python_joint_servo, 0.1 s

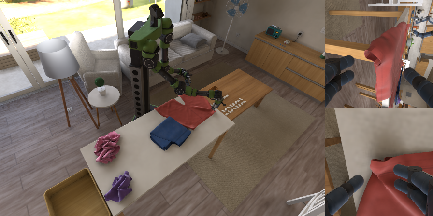R joints -6 41 53 31 -69 126, 732 -109 850, 0 0 -100, -57 -82 0, 42, tips 0 -30 145, 12 29 147, -12 29 147. L joints 52 -4 70 103 -114 70, 399 257 787, 55 -77 -34, 17 -30 94, 70, tips 0 44 145, 12 -43 147, -12 -43 146. Torso joints 599. Base. Camera 484 -1410 2140, -16 65 -75, 96 29 5
right.servo_j([-0.111, 0.722, 0.920, 0.532, -1.202, 2.202])
right.gripper.move(0.042)
right.move_thumb(0.000, -0.030, 0.145)
right.move_index(0.012, 0.029, 0.147)
right.move_middle(-0.012, 0.029, 0.147)
left.servo_j([0.902, -0.076, 1.215, 1.795, -1.982, 1.220])
left.gripper.move(0.070)
left.move_thumb(0.000, 0.044, 0.145)
left.move_index(0.012, -0.043, 0.147)
left.move_middle(-0.012, -0.043, 0.146)
torso.move(0.599)
base.move(0.000, 0.000, 0.000)

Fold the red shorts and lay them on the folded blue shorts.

right.servo_j([-0.113, 0.725, 0.896, 0.536, -1.183, 2.192])
right.gripper.move(0.043)
right.move_thumb(0.000, -0.031, 0.145)
left.servo_j([0.885, -0.087, 1.201, 1.825, -1.913, 1.279])
left.gripper.move(0.059)
left.move_thumb(0.000, 0.034, 0.144)
left.move_index(0.012, -0.036, 0.146)
left.move_middle(-0.012, -0.035, 0.145)
